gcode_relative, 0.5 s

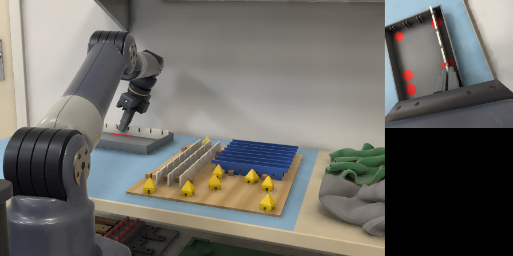R 723 211 832, 4 42 -91, 100 -7 0, 3. Base. Camera -534 -448 1171, 92 31 -23, 33 -94 2

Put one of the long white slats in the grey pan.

G91 G1 X0.3 Y0.6 Z-1.6 A0.0 B0.0 C0.0 S0.0
